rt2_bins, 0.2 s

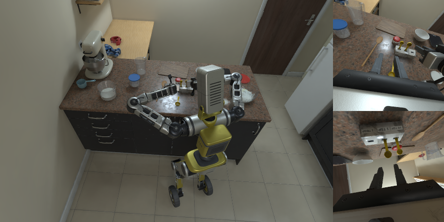R 541 -109 177, 85 -15 -51, 17 99 0, 30. L 480 82 232, 79 -30 -53, -35 -93 0, 30. Base. Camera -587 522 1213, 62 -24 -74, -32 -95 3

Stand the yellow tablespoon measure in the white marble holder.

0 128 128 128 125 129 130 185 127 131 130 128 128 128 185 128 128 128
